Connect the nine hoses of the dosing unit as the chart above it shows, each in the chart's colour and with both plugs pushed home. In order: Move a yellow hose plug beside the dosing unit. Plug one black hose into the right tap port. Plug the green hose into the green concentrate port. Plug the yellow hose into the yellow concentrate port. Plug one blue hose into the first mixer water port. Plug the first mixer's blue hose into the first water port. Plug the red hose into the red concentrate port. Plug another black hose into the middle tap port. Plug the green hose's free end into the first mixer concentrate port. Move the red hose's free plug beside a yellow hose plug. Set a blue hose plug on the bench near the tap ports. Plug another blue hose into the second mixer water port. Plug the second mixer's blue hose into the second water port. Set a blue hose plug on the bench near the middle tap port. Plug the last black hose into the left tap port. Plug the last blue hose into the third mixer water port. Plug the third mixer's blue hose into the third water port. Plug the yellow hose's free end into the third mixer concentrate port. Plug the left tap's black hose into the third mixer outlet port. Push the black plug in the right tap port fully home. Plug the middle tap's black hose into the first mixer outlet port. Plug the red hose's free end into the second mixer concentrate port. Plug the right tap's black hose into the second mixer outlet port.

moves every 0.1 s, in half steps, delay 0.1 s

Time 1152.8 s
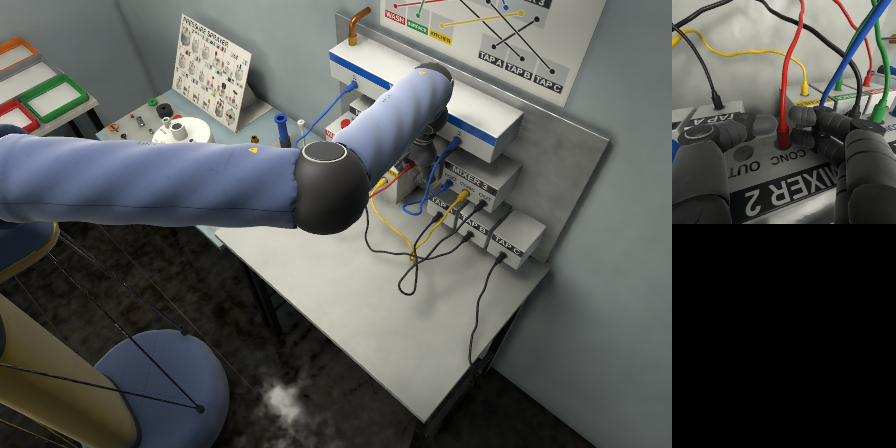C553 R536735469490595531438470573015t500480659i515517660m485519660e490618354

Ri500501500
hold
hold
Rt500501500
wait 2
R494486496
R492474490
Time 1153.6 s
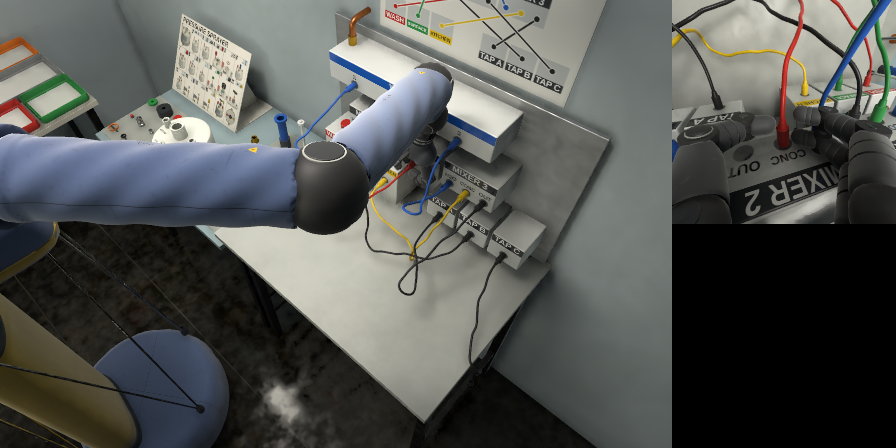C553 R536735469490595531438470573018t500479659i515520660m485520660e490618354

R494466480496500496500
R495466470490498492500
R495472462484494486500
R491480456480490482500
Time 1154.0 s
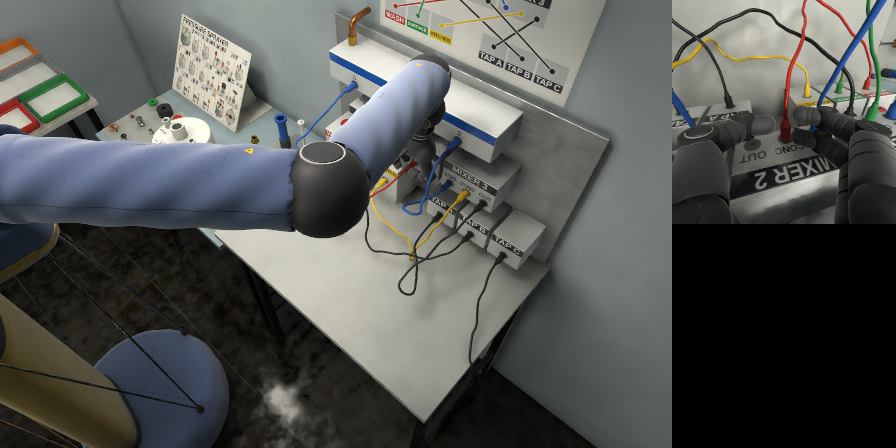C553 R536729463494596526437476573018t500479659i515520660m485520660e490614350

R477486448478488482500
R467484441480488486500
R459484433482488490500e497476472
R457482431486486494500
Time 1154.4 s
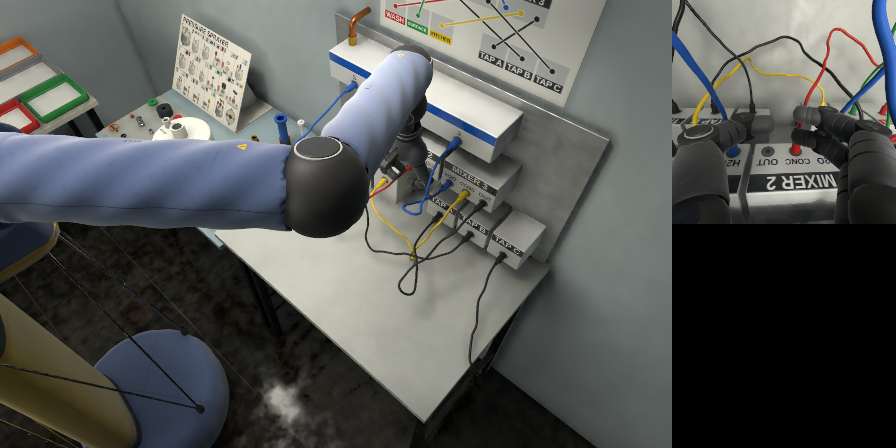C553 R532727451504599513429494570018t500479659i515520660m485520660e489608346

R455484433488486498500
R457486431490486500500
R457486435494488502500
R455488433496488504500
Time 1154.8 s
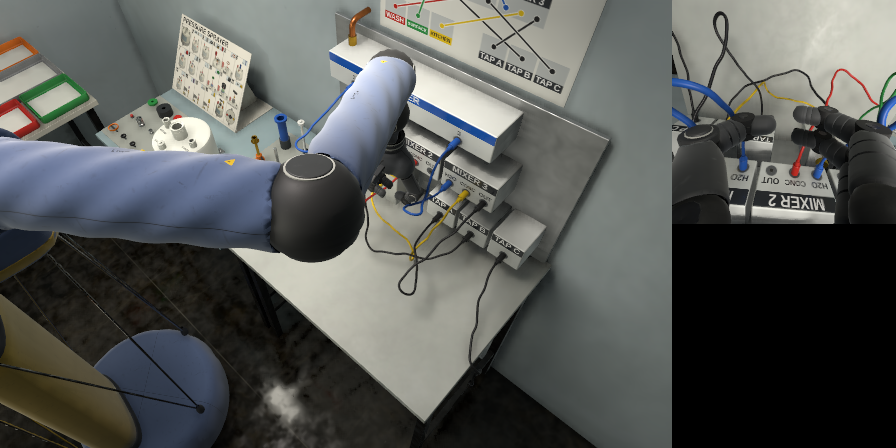C553 R523724436505600506422501562018t500479659i515520660m485520660e488604335

R453488435496490504500e485492442
R451490433496492502500
R453492435496494502500
R457492439
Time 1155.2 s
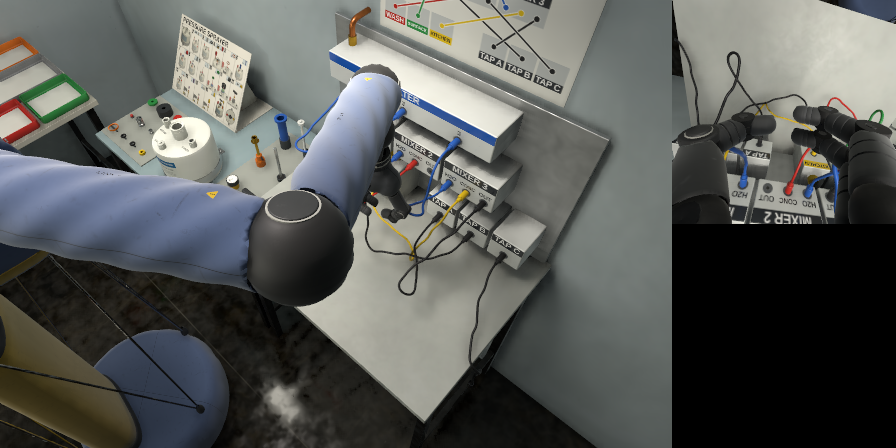C553 R514722422504600504418501557018t500479659i515520660m485520660e484603321

R471496463498498502500
R488498486498498502500
hold
hold
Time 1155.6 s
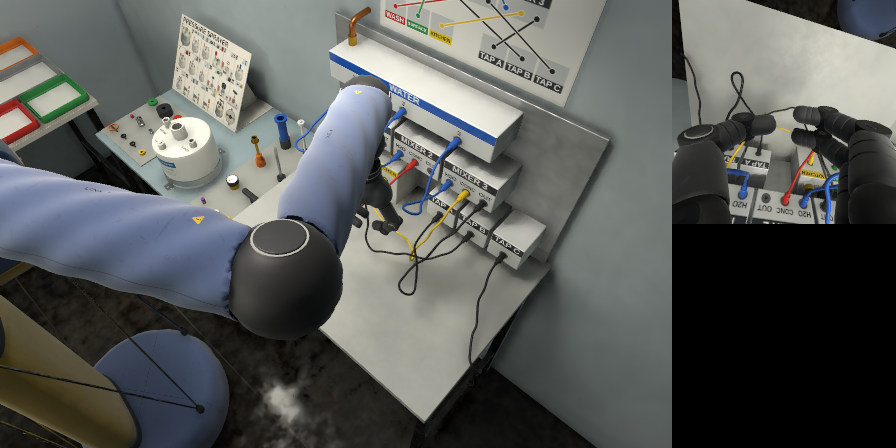C553 R509722415503600503417500555018t500479659i515520660m485520660e481603313

R495500470500498500500t500495500i500504500m500504500
R495500438500496500500t500489500i500511500m500511500
R508504420m500510500
R525508426500496500500
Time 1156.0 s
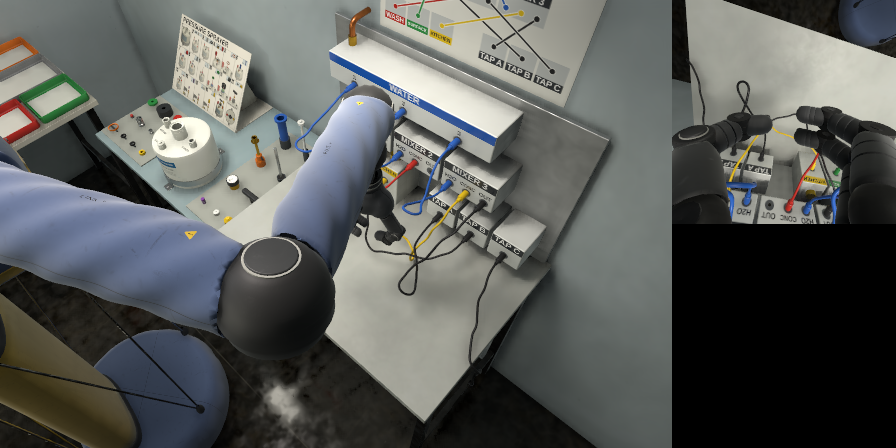C553 R509722407502600503416500554031t500472659i515526660m485526660e479604307

R537514431
R543514441498498500500e485504470
R545512441498498500500
R545510441
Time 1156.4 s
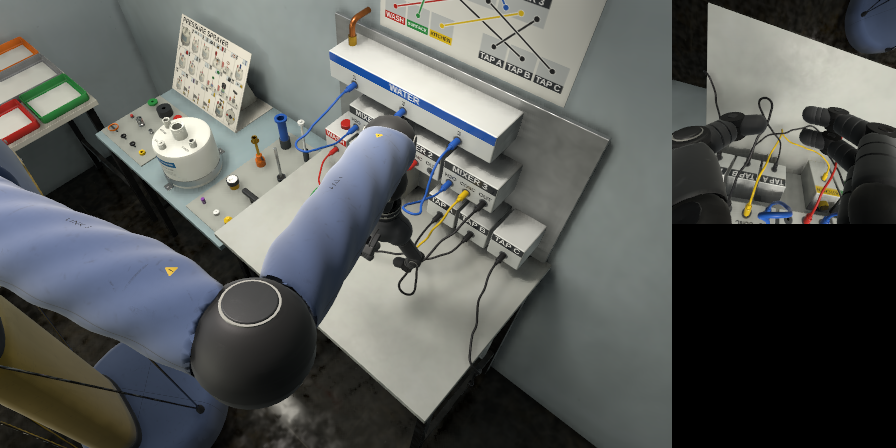C553 R518726393502600503415500552040t500468658i515530660m485530660e475606298

R545512439500498498500
R549518445500496498500e494506488
R555524457
R561530469502498498500
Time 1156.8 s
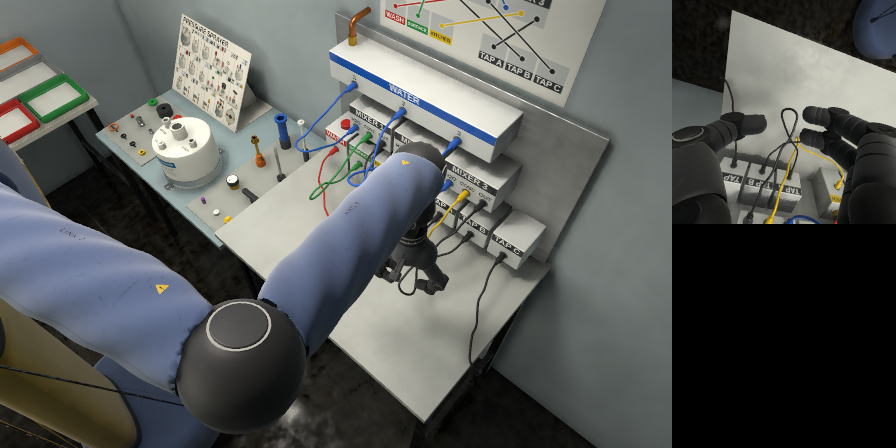C553 R529730381502600503414500550040t500468659i515530660m485531660e472607293

R562536485
R560536497502498496500
R560538509502496496500
R558540511502498496500e525516552
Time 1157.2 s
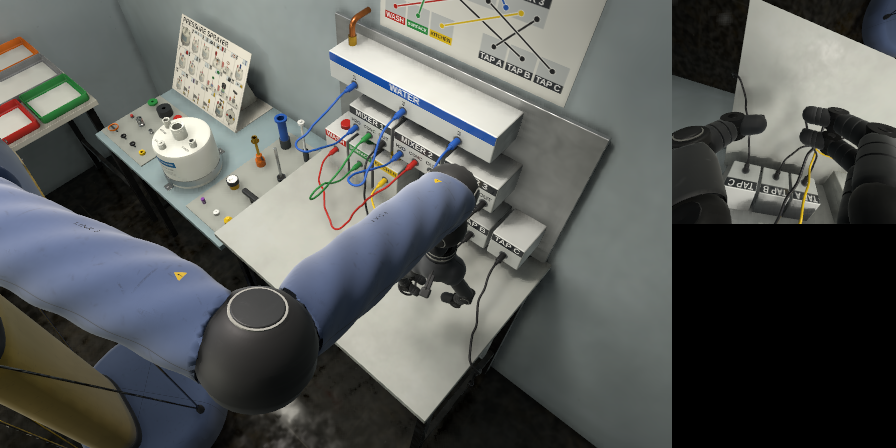C553 R543738378502600505413499549040t500468659i515530660m485531660e474609298

R558540515504498496500
R558540515504498496500
R560540513504498496500
R558538515504498496500
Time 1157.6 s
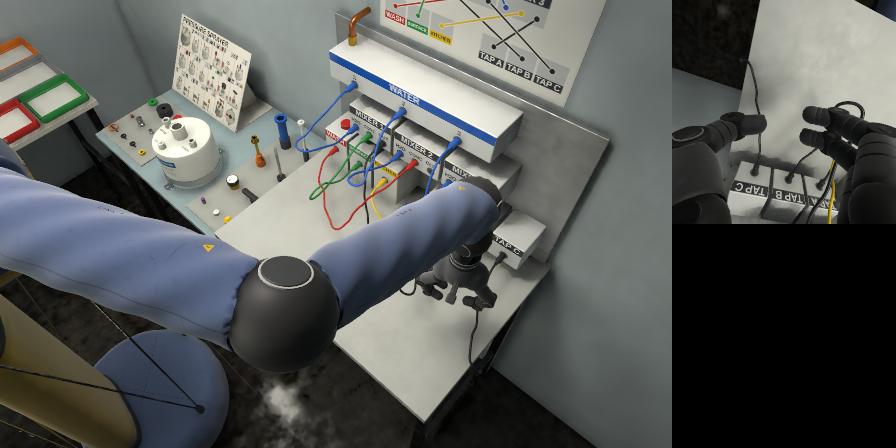C553 R556748380503600507412499547040t500468659i515530660m485531660e479613308

R548532515502498496500
R540526513502498496500
R530518511
R520512508502500496500
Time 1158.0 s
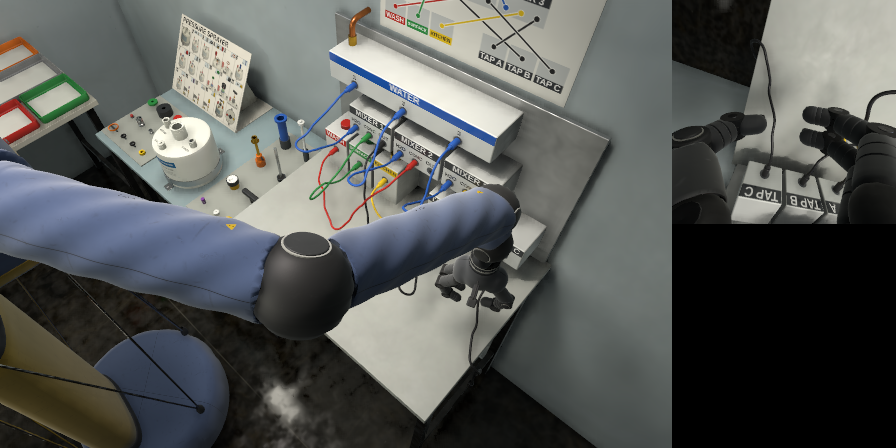C553 R568755383504600509411499546040t500468659i515530660m485531660e483618319

R510504506e507506526
hold
hold
hold
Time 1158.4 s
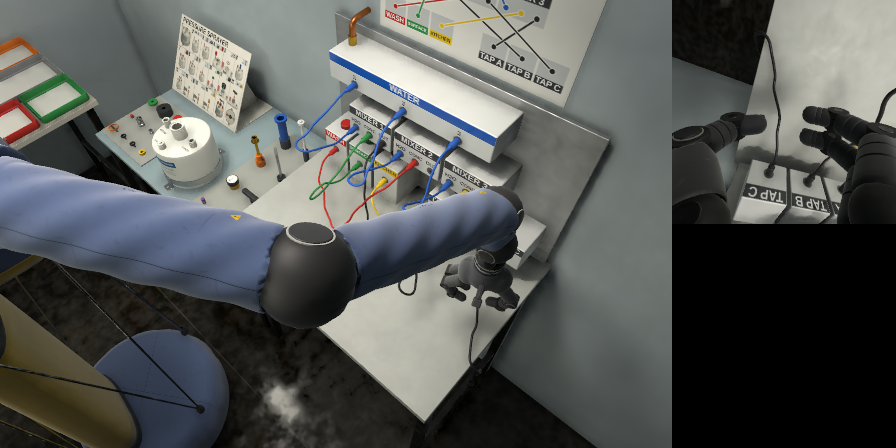C553 R570757384505599509411500546040t500468659i515530660m485531660e484618323

R502502506500500500500
R506506510502500502500
R510512518504502506500
R512516522504504506500
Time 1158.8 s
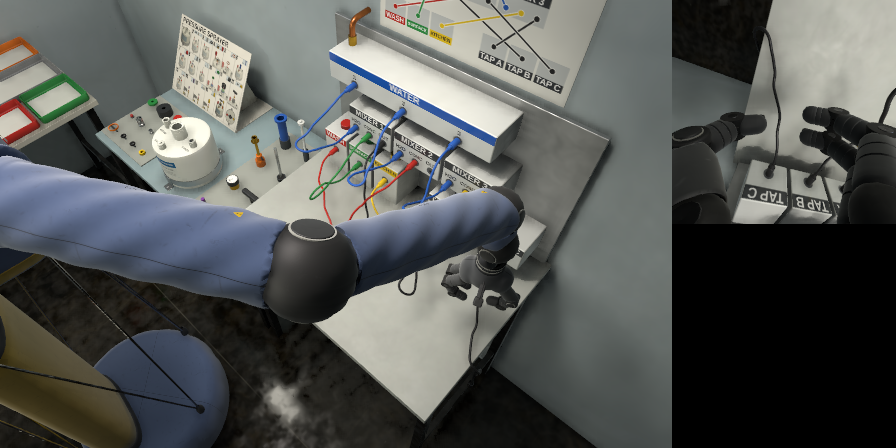C553 R571758386504599510411498546040t500468659i515530660m485531660e485619325

R517524530506504508500
R521528532506504508500
R521530534506504510500
R521528532506504510500
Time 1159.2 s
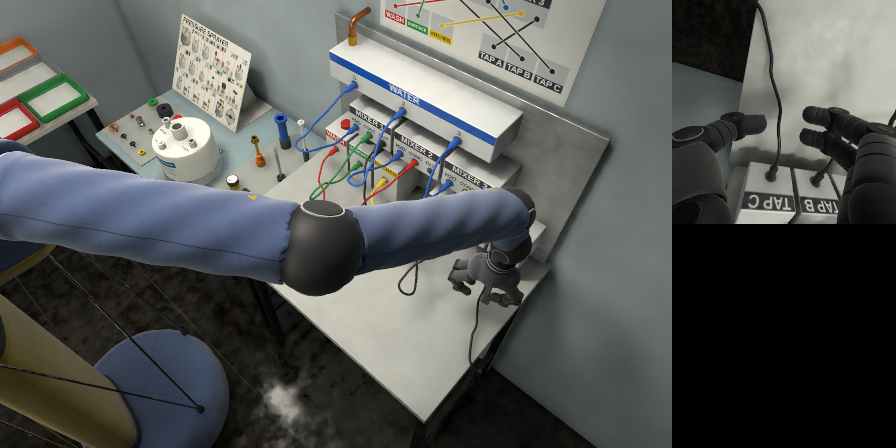C553 R576765392497599515413490548040t500468659i515530660m485531660e487626337

R517534528506504508500
R510540524506504506500
R506544520504502504500
R500542516504502504500e480584606
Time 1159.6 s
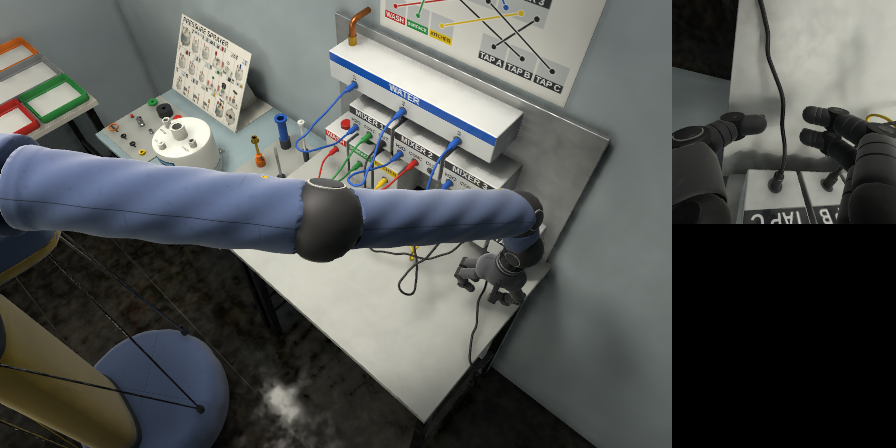C553 R580773398491598519415482550040t500468659i515531660m485531660e487637356

R494538514
R490530508
R488522506
R488514502
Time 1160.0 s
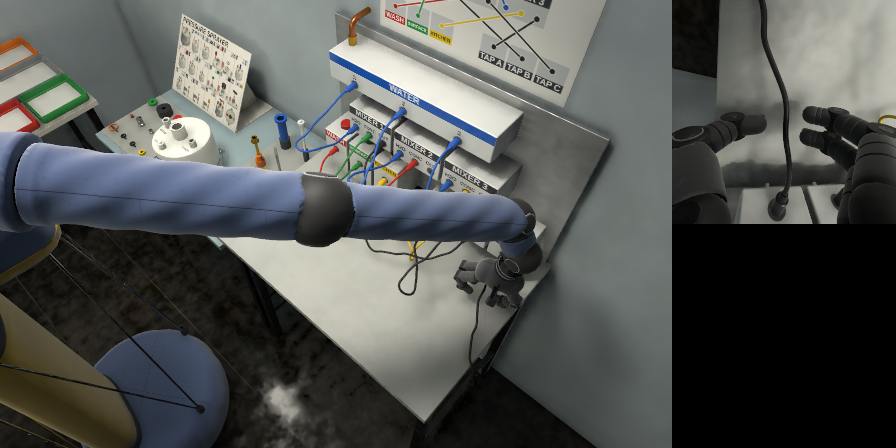C553 R580782401489597521416480550040t500468659i515531660m485531660e484649371

R488506502
hold
hold
hold
hold
